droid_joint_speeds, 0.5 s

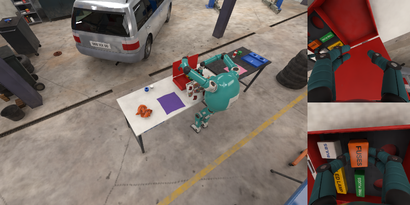R joints 97 49 -94 101 83 -74 -101, 477 -137 56, 13 -12 -99, -99 7 -13, 39, tips 0 -28 145, 12 28 146, -12 28 146. L joints 127 66 -113 94 -62 60 97, 541 196 249, 22 -16 -96, 58 81 -1, 41, tips 0 30 146, 12 -28 146, -12 -28 146. Torso joints 476. Base. Camera -556 1358 1495, 52 -32 -79, -54 -84 -1

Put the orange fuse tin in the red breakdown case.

[-0.10, 0.03, 0.08, -0.19, 0.23, 0.06, -0.29, 0.81, 0.000, 0.000, 0.000, 0.000, 0.000, 0.000, 0.000, 0.000, 0.000, 0.00, 0.00, 0.00, 0.00, 0.00, 0.00, 0.00, 0.68, 0.000, 0.000, 0.000, 0.000, 0.000, 0.000, 0.000, 0.000, 0.000, 0.000, 0.000, 0.000, 0.000]
